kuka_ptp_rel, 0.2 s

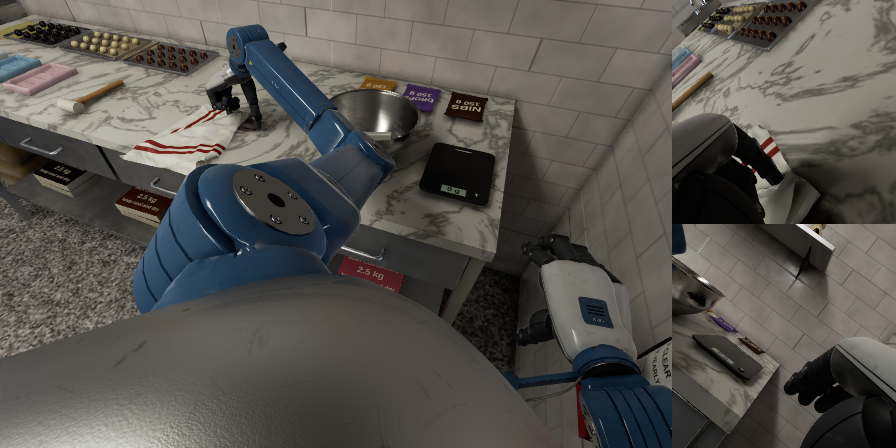R joints 30 14 -62 126 9 -56 26, 525 245 58, 33 46 -82, 47 67 57, 136, tips 21 -15 175, 30 149 177, 6 149 178, -18 150 173, -40 147 146. L joints 50 38 88 78 -59 -73 10, 186 1090 23, 1 -2 -100, 50 -87 2, 74, tips 21 0 177, 21 -130 178, 9 -62 106, -14 -57 94, -30 -56 85. Torso joints 380. Camera 86 78 593, 26 62 -74, 92 -38 0

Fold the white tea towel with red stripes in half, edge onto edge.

R: PTP_REL {A1 -0.01, A2 0.03, A3 0.01, A4 0.05, A5 0.00, A6 0.01, A7 0.00}
L: PTP_REL {A1 0.78, A2 0.58, A3 -1.11, A4 0.33, A5 -0.30, A6 -1.10, A7 -0.44}
L: GRIP(61.5)
L: SET_thumb({thumb_x 0.1, thumb_y -7.6, thumb_z 0.1})
L: SET_index({index_x 0.1, index_y 6.5, index_z -0.2})
